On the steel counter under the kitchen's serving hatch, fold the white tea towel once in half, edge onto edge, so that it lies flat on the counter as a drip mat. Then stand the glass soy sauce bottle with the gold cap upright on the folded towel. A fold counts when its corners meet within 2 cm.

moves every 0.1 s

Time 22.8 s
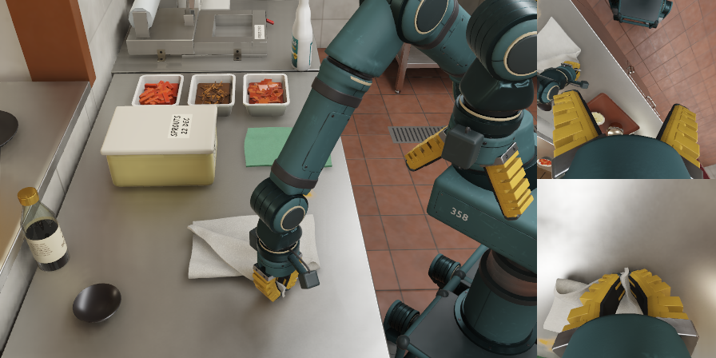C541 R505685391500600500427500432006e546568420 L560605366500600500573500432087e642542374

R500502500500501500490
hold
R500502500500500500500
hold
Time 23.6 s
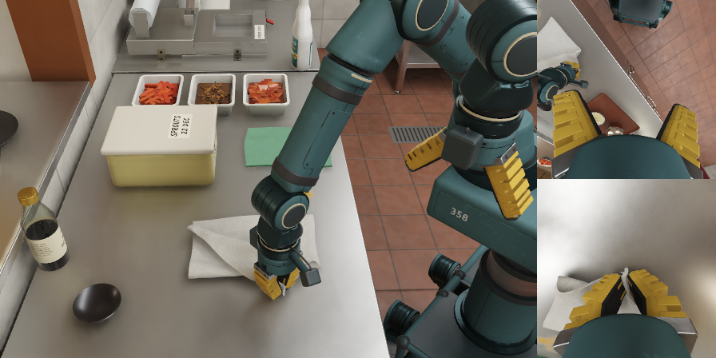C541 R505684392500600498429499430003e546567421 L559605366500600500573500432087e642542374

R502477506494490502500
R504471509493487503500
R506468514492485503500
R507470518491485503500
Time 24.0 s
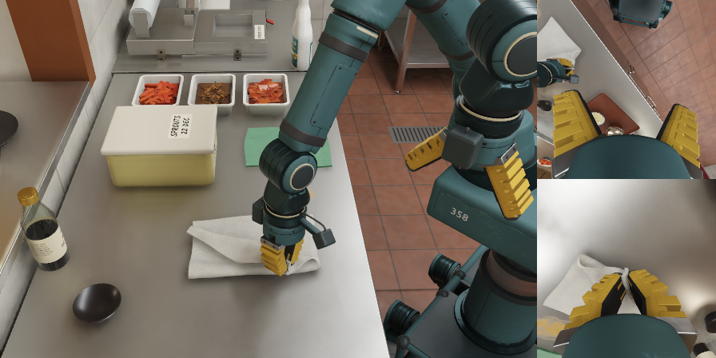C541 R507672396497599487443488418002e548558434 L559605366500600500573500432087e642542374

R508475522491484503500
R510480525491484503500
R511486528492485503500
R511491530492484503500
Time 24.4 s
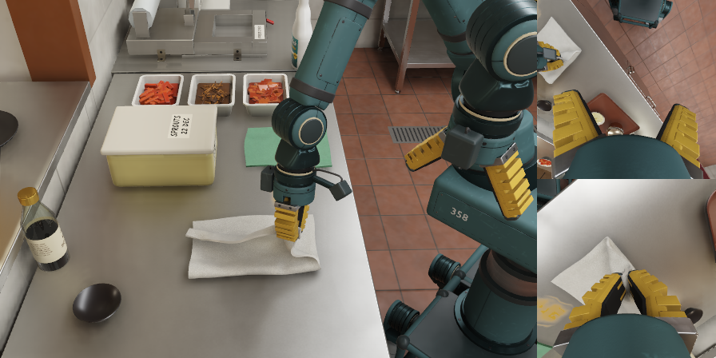C541 R511664407496597474464475410002e551551454 L559605366500600500573500432087e642542374

R511499530491484503500
R511505530491484503500
R511512529491484503500
R510517526492484503500e490510528
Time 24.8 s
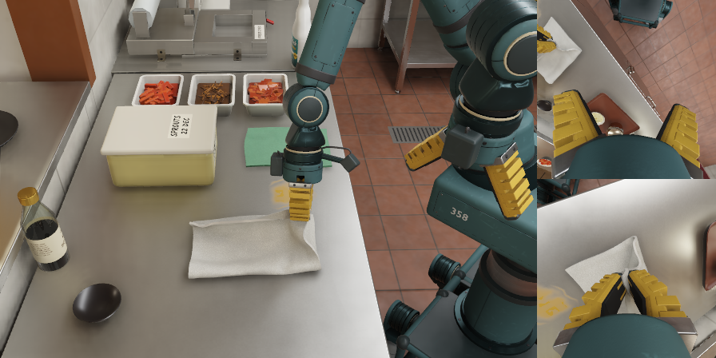C541 R516667420499592462486462409002e550551471 L559605366500600500573500432087e642542374

R509522523492485503500e485516527
R507525519492485502500e481521529
R505525516492487502500
R503521511494489502500
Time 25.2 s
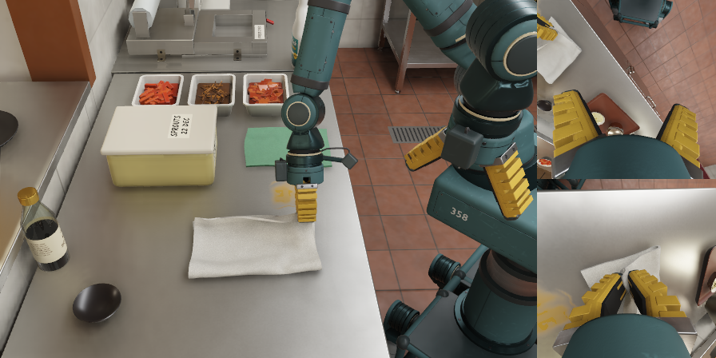C541 R519677427505588452505452413002e543559482 L559605366500600500573500432087e642542374

R503515508496493502500
R502509505498496501522
R502505503
hold
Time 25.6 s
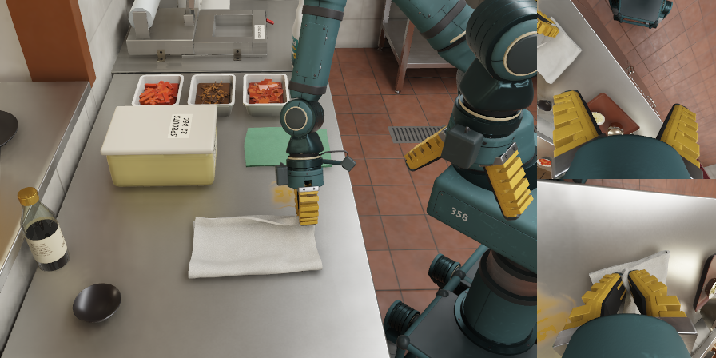C541 R520681429506586450510450414003e539564487 L559605366500600500573500432087e642542374

hold
hold
hold
hold
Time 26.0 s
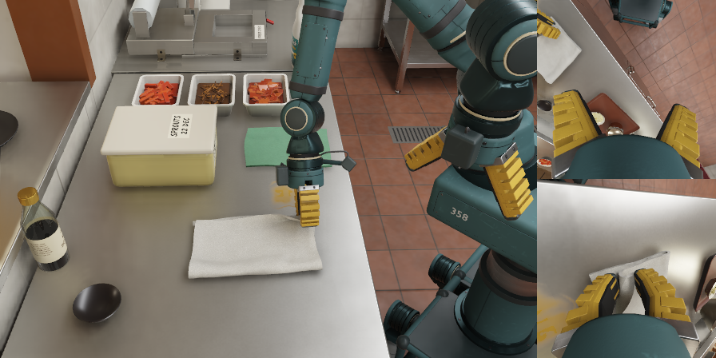C541 R520681429506586450510450414024e539564487 L559605366500600500573500432087e642542374

R500501502504500501500
R500502505508500501500
R500502507512500501500
R500503509514500502500
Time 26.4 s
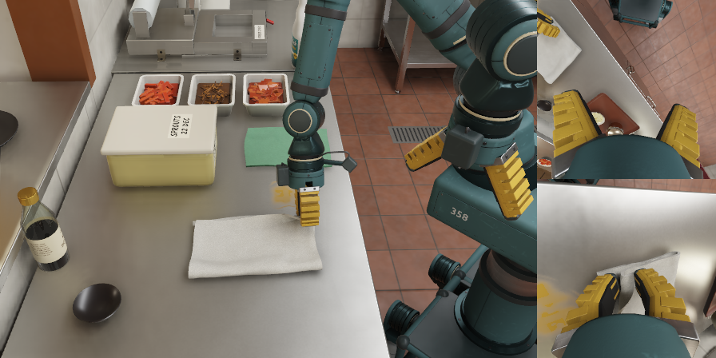C541 R520681431505592461511461409024e540561480 L559605366500600500573500432087e642542374

R500502510516500502500
R500502511517500502500
R499502512517500502500
R499503514517500502500e508494460
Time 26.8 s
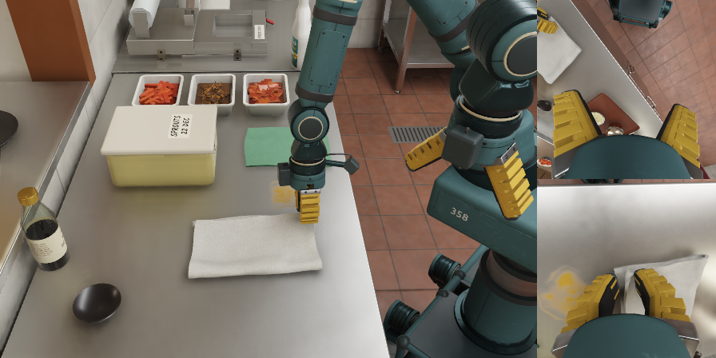C541 R520682436502599483512483402024e543556464 L559605366500600500573500432087e642542374

R499503515516500502500e508496461
R499501514514500502503e509496463
R498490509509500502500e513491479
R497477504504500501517
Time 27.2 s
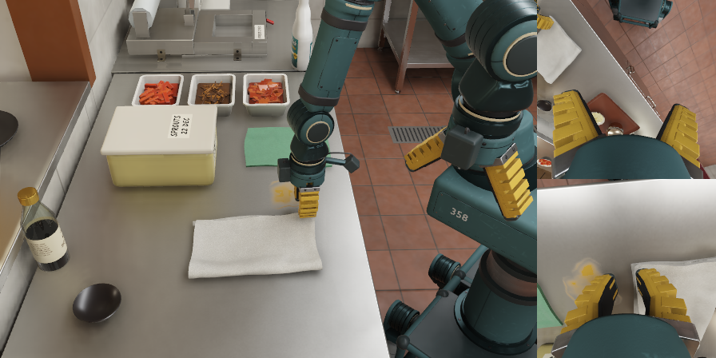C541 R519680441500600499512499401035e548553451 L559605366500600500573500432087e642542374

R493465497
R489458489501500500521
R484459479
R482463472501500499520
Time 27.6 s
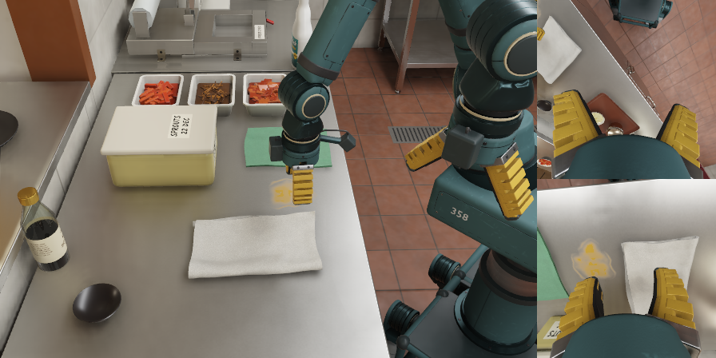C541 R514663435500600500512500401070e558546455 L560605366500600500573500432087e642542374

R482469473500500499500
R484473475500500500508
R488480481
R492486487
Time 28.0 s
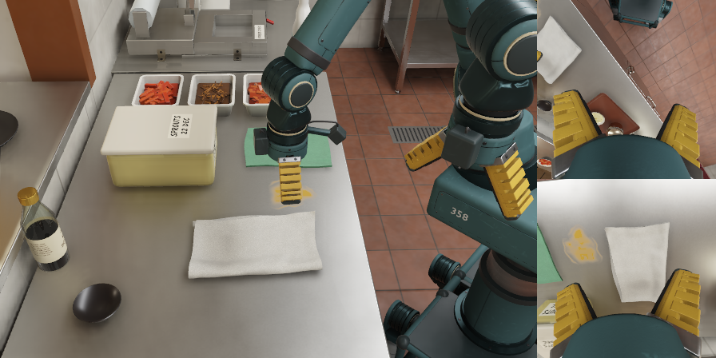C541 R508653426500600500512500401087e561544454 L559605366500600500573500432087e642542374

R496493494
hold
hold
hold
R487498498499499503500
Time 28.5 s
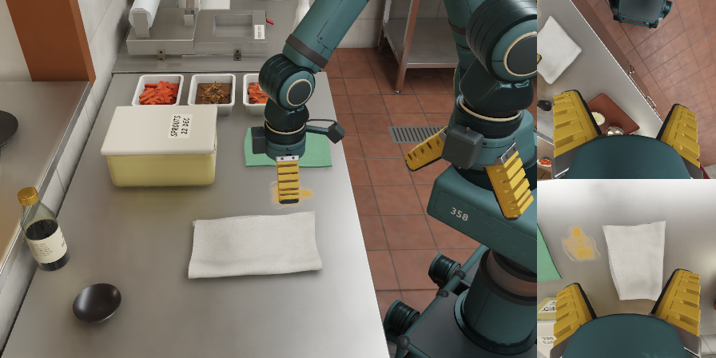C541 R507652425500600500512500401087e561544454 L559605366500600500573500432087e642542374

R473495497499498506495
R459492496498498510500
R450490495497497512491
R445489494497497514500
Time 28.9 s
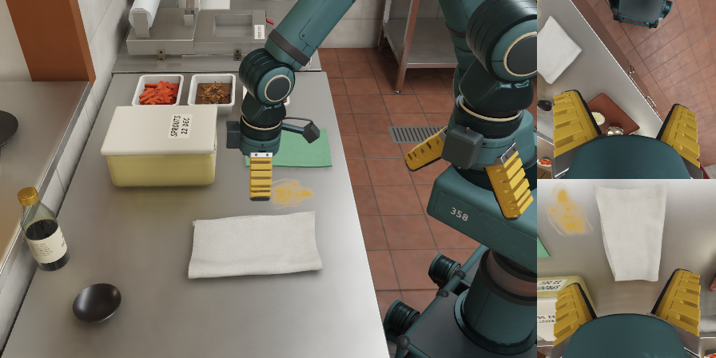C541 R492649423487599497515499401085e557547452 L559605366500600500573500432087e642542374

R444489493498497514490
R444489493498497514500
R442488494497497515496
R443489494497497514500
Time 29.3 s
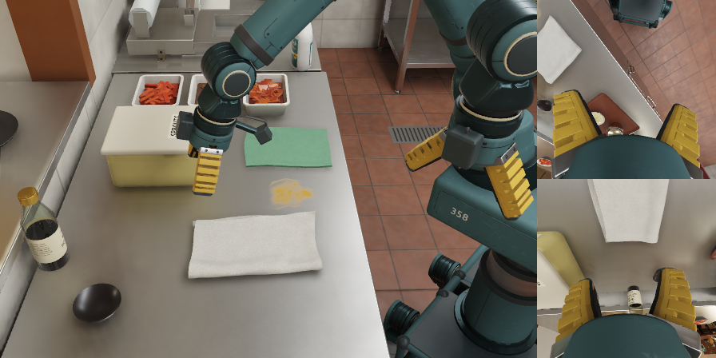C541 R468644420468595493520499402072e550552448 L559605366500600500573500432087e642542374

R444489494497497514495
R443488493497497515500
R444489493497497515496
R444490492497497515500
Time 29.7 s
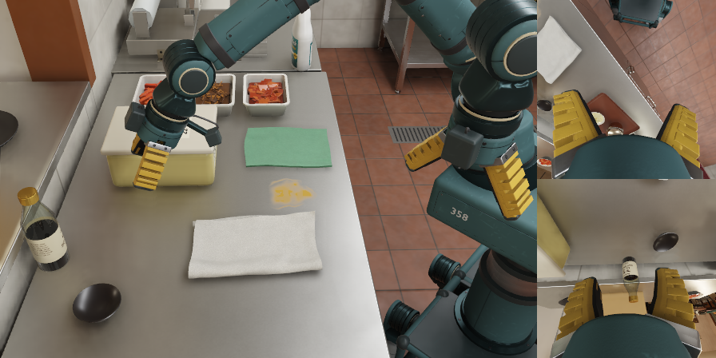C541 R445639417451586488524500403066e541560445 L559605366500600500573500432087e642542374

R443492491496497516495
R444494489496498516500
R445495488496500516496
R451496487496500514500
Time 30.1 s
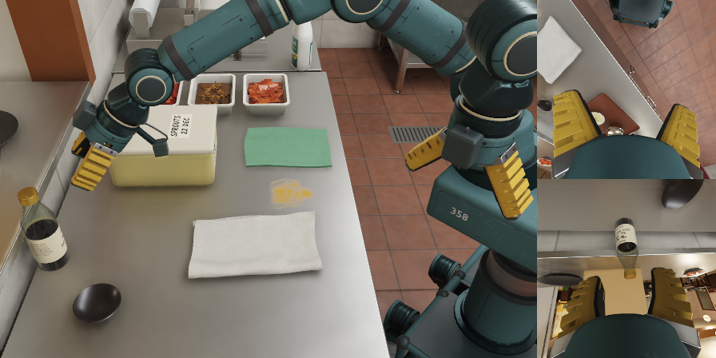C541 R421636413434573482527500404059e530573443 L559605366500600500573500432087e642542374

R459498488496500512497
R470499492497500510500
R480499494498500507500
R490499497499500504500
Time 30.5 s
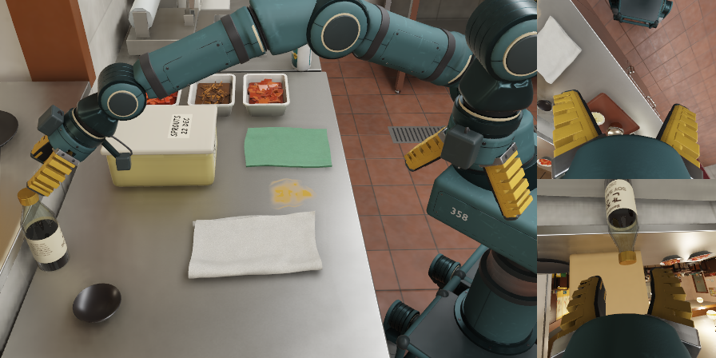C541 R407636410425563479527500404058e524586441 L559605366500600500573500432087e642542374

hold
hold
hold
R498507498
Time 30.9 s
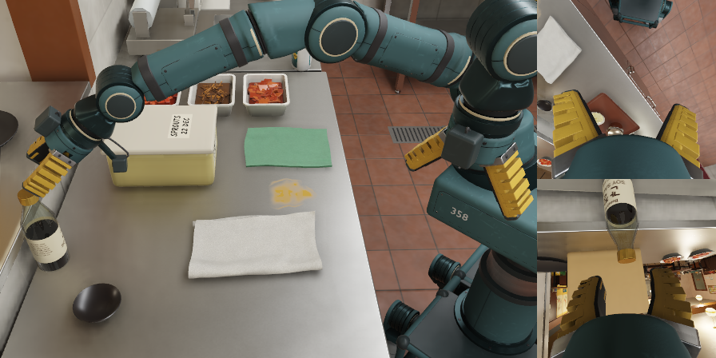C541 R407636409424562479527500404058e523587441 L559605366500600500573500432087e642542374

R497515497
R495524497
R492526497499500501496
R490524496
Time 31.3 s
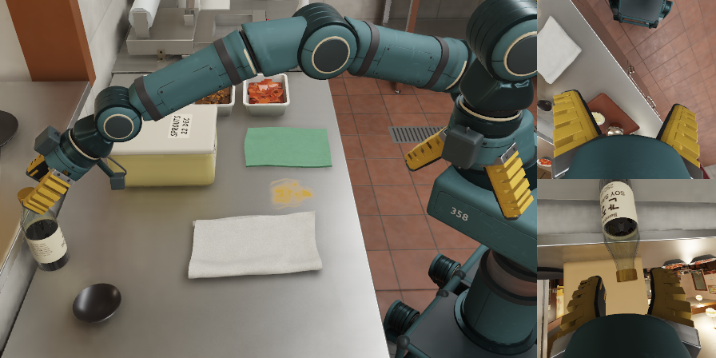C541 R404645408424561479527500404057e521593440 L559605366500600500573500432087e642542374

R489518496
R490511496500500500497
R492507497
hold
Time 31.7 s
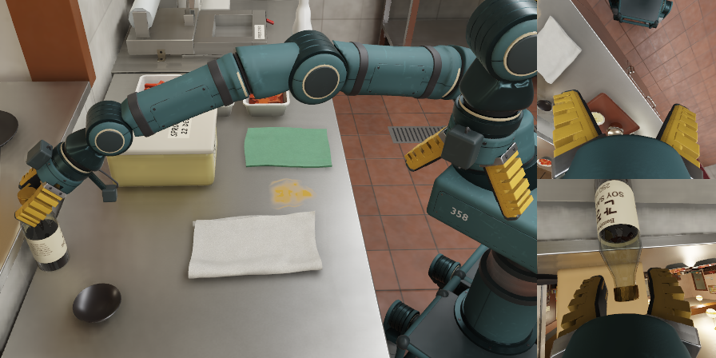C541 R400650406424561479527500404054e518604439 L559605366500600500573500432087e642542374

hold
hold
R500500499500500500460
R500501500500500500460
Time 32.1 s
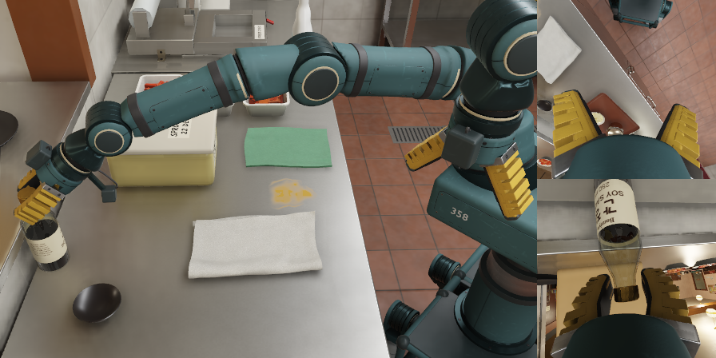C541 R400650406424561479527500404030e518605438 L559605366500600500573500432087e642542374

R500501500500500500460
R500501500
hold
hold
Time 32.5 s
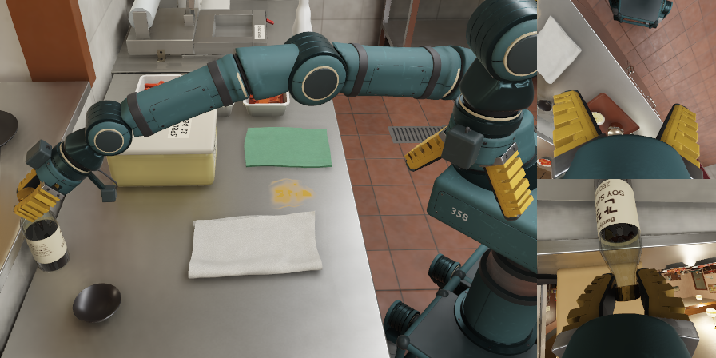C541 R400650406424561479527499404027e518605439 L559605366500600500573500432087e642542374

hold
hold
hold
R502495500
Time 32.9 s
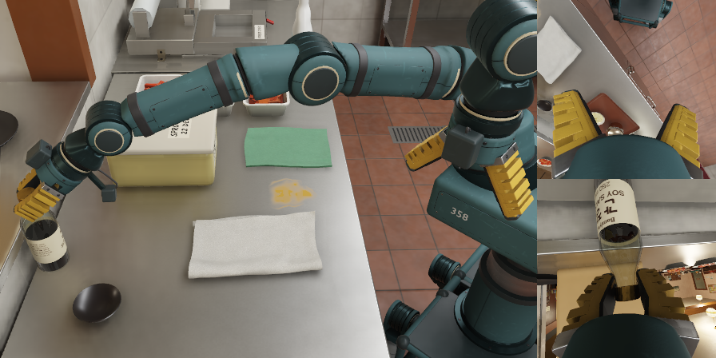C541 R400650406424561479527499404027e518605439 L559605366500600500573500432087e642542374

R505487501
R513476501
R523472503
R535478504
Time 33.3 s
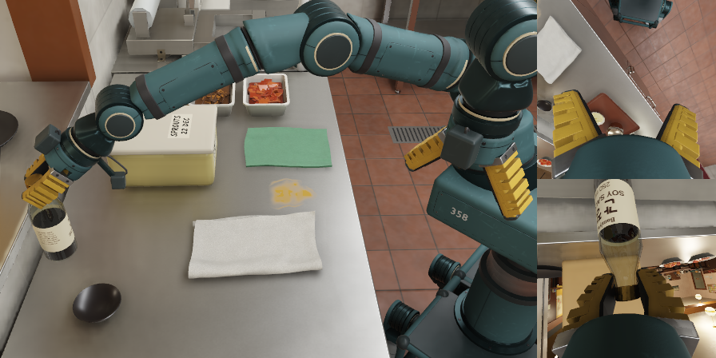C541 R407641407424561479527500404027e522592439 L559605366500600500573500432087e642542374

R543488506
R549495506
R551497506
R551498506
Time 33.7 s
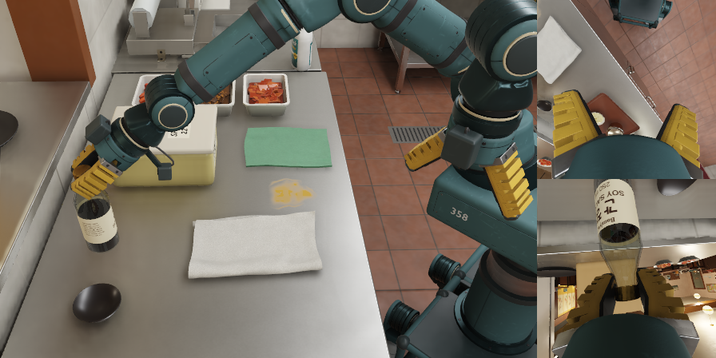C541 R427639410424561479527500404027e534570440 L559605366500600500573500432087e642542374

R549498506
R549499506
R550498506
R550498506
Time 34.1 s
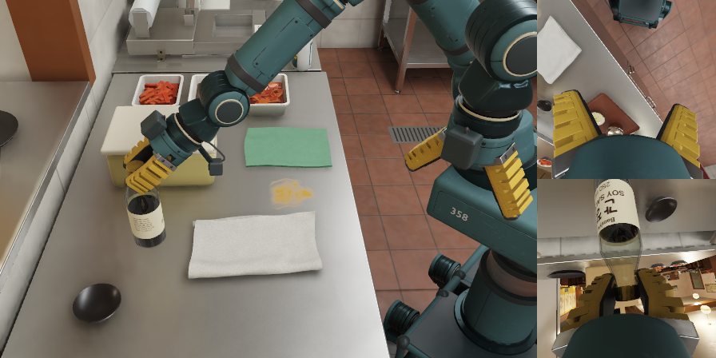C541 R448639412424561479527500404027e547557440 L559605366500600500573500432087e642542374

R549498506
R549499506
R549499505
R550498505
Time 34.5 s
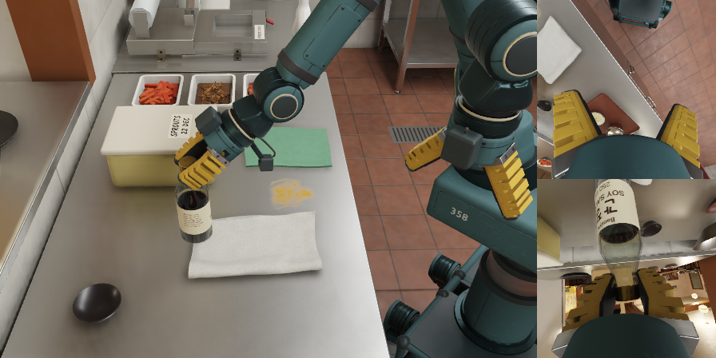C541 R470639415424561479527499404027e560547442 L559605366500600500573500432087e642542374

R548498505
R545501505
R542504505
R533508504
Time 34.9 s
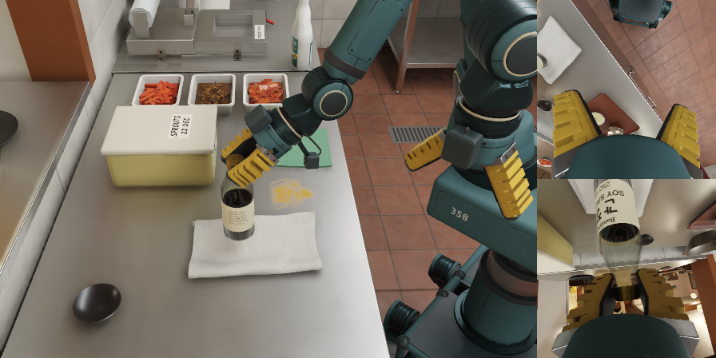C541 R488640417424561479527499404027e570541445 L559605366500600500573500432087e642542374

R525513503
R515514501
R509512501
R505506500
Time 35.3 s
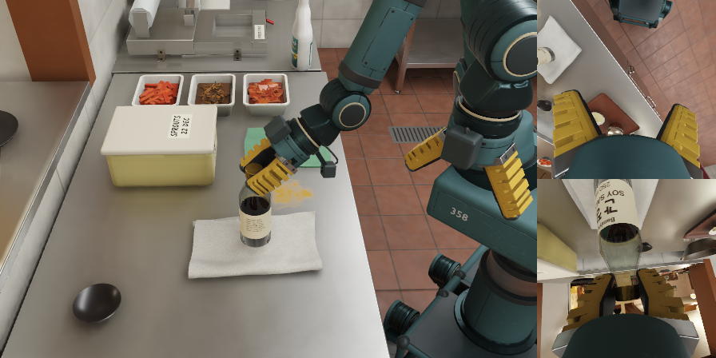C541 R494645418424561479526500404027e570542444 L559605366500600500573500432087e642542374

hold
hold
hold
hold
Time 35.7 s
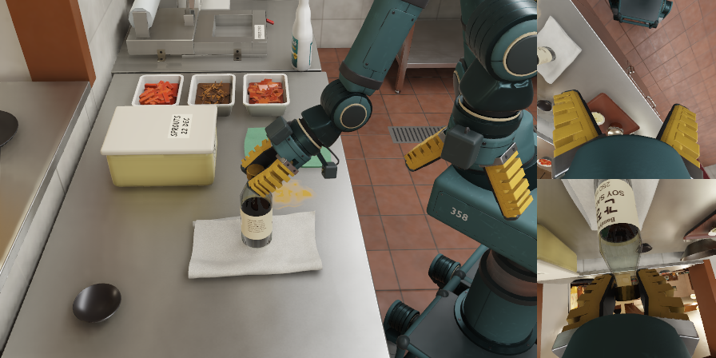C541 R495645418424561479527500404027e570542444 L559605366500600500573500432087e642542374

R500501500
R500504500
R500505500
R500505501
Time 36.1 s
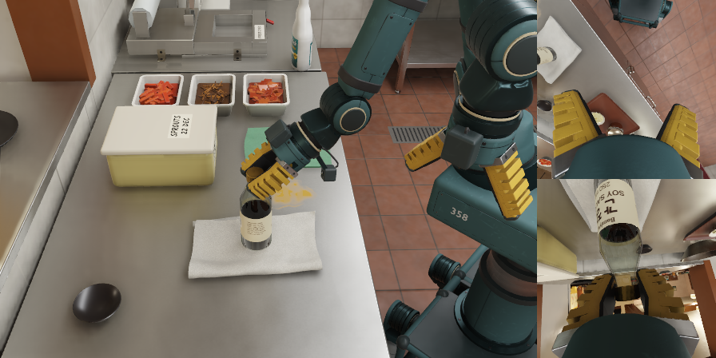C541 R494647418424561479527500404027e569542442 L559605366500600500573500432087e642542374

R501505501
R501506500
R500499500
hold
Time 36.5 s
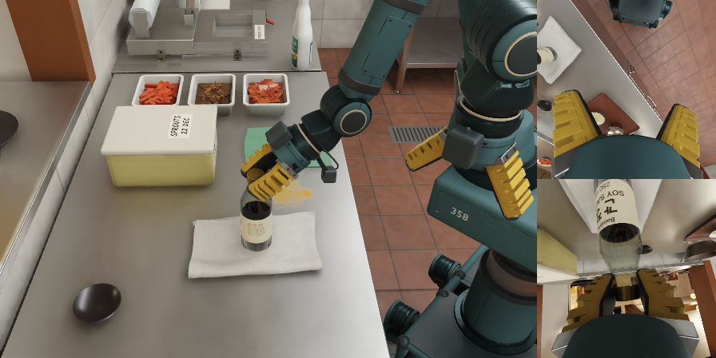C541 R495647418424561479527500404027e568543442 L559605366500600500573500432087e642542374

hold
hold
hold
hold
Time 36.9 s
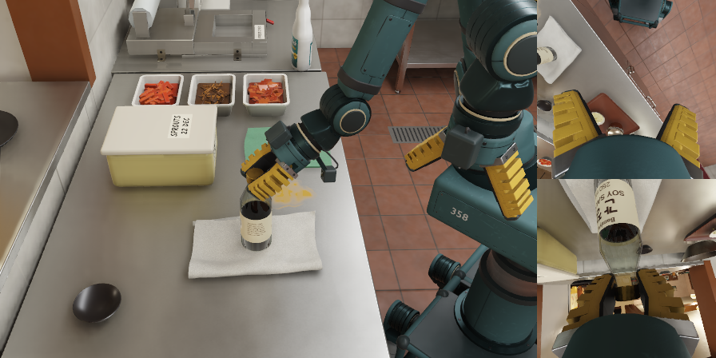C541 R494648418424561479527500404027e568543442 L559605366500600500573500432087e642542374

R500500500500500500534
hold
hold
hold
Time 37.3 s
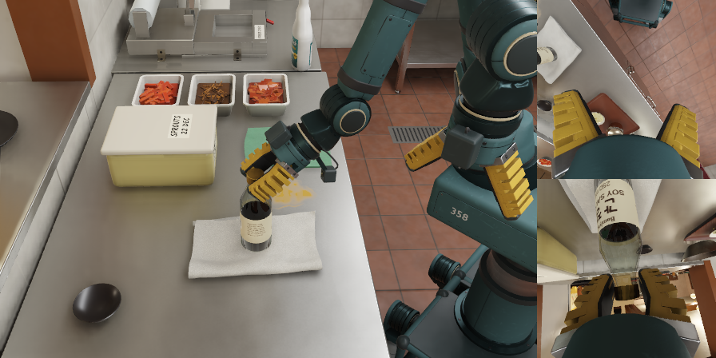C541 R494648418424561479527499404044e568543442 L559605366500600500573500432087e642542374

hold
hold
R501500500500500500503
R506496502
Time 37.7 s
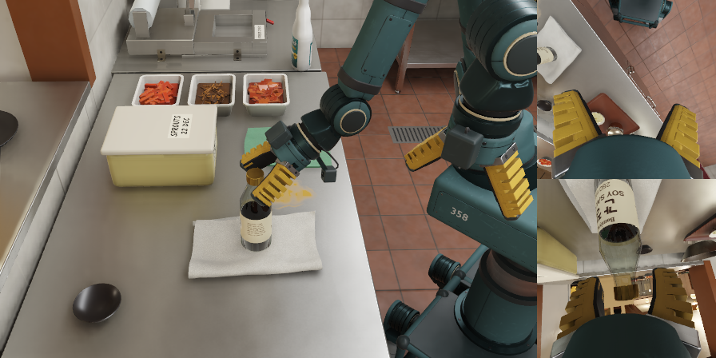C541 R495647418424561479527500404062e569543442 L559605366500600500573500432087e642542374

R512490504500500500507
R521483505
R527478506e523486541
R529478506500501500507e517489557
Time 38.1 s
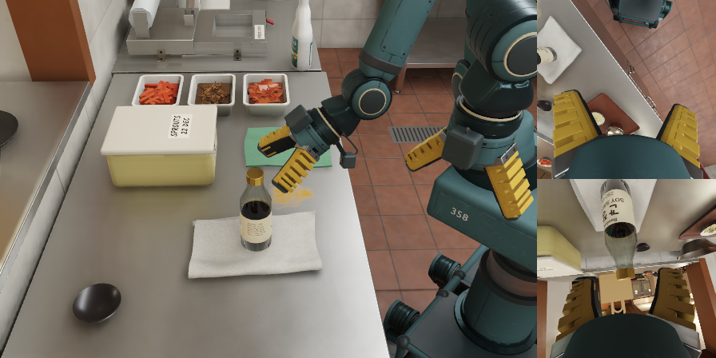C541 R504640420424561479527499404075e576538452 L559605366500600500573500432087e642542374

R522485505e508495549
R510495502501500499500
hold
hold
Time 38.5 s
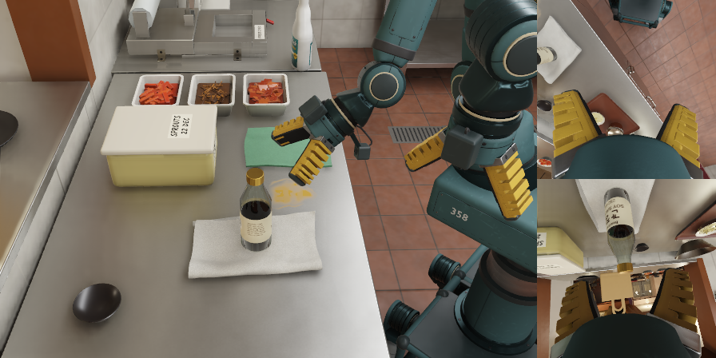C541 R508637421424562479526500404078e578537465 L559605366500600500573500432087e642542374

hold
hold
hold
hold
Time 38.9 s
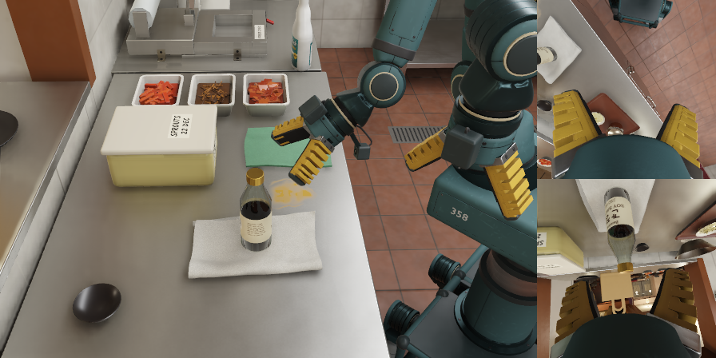C541 R508637421424562479526500404078e578537465 L559605366500600500573500432087e642542374

hold
hold
hold
hold
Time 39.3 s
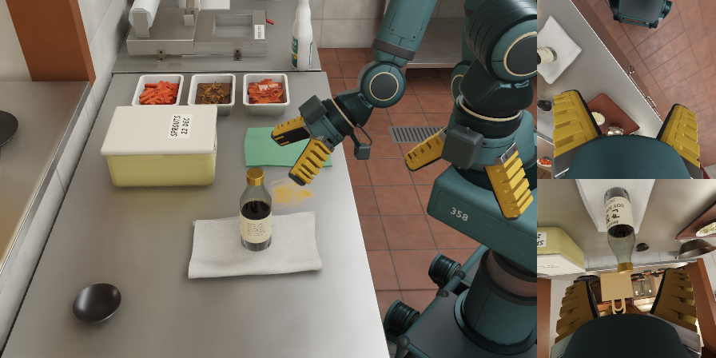C541 R508637421424562479526500404078e578537465 L559605366500600500573500432087e642542374

hold
hold
hold
hold
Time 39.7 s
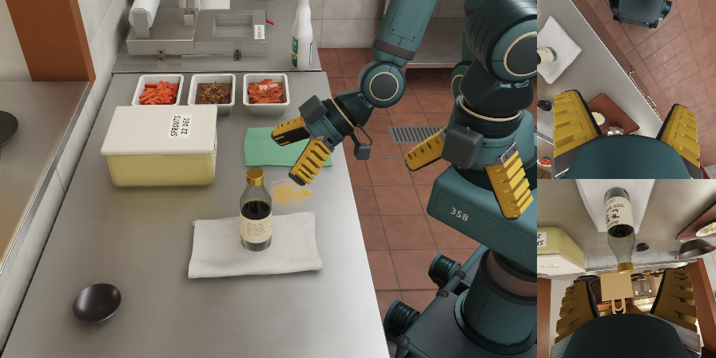C541 R508637421424562479526500404078e578537465 L559605366500600500573500432087e642542374

done
